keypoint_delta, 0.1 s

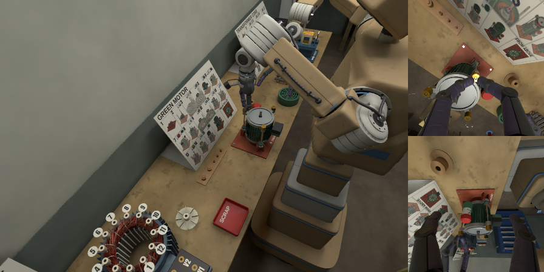R 255 681 845, -30 84 -45, 83 0 -56, 126, tips 0 -75 146, 0 74 147. L 112 676 735, 0 100 0, -23 0 97, 5, tips 0 11 146, 0 -11 146. Base. Camera 862, -7 76 65, 100 9 0

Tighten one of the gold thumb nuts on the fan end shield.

R500500500503500498496500503t500500500i500499500 L500501500502500495500500504t500500501i500501500 B500500500
